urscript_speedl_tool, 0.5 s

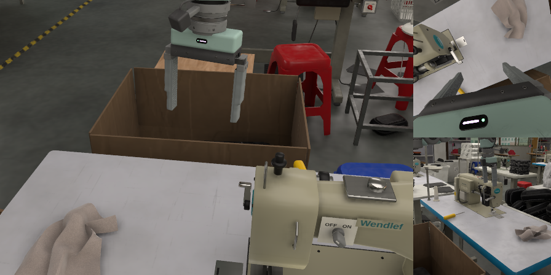R -7 375 664, -5 100 -8, -94 -2 33, 110. Base. Camera 641, 0 55 83, 100 0 0

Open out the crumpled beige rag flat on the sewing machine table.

speedl(in_tool([0.056, 0.203, 0.032, -0.08, 0.28, 0.56]), a=5)
rq_move(0)
set_base([0.000, 0.000, 0.000])
